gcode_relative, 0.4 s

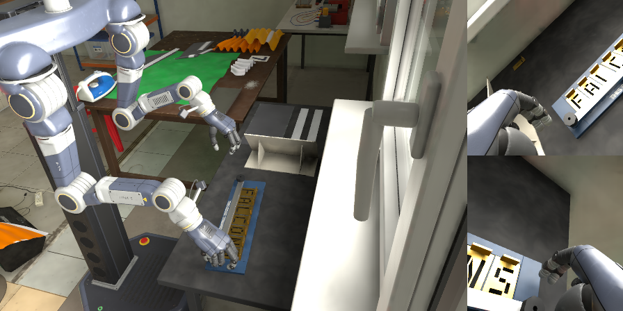R 494 -214 761, 0 0 -100, 99 -16 0, 54, tips 7 11 124, 24 81 126, 6 80 125, -10 41 66, -22 39 60. L 385 171 854, 1 0 -100, -99 11 -1, 43, tips 16 -17 125, 23 -76 125, 6 -76 126, -10 -40 66, -22 -39 59. Base. Camera 795 -833 1579, -29 77 -57, 95 30 -7

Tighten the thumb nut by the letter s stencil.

T1 G91 G1 X-16.8 Y6.2 Z0.2 A0.0 B0.0 C0.0 S52.7
T1 M100 (thumb) 5.7 3.0 0.8
T2 G91 G1 X0.3 Y0.4 Z-0.2
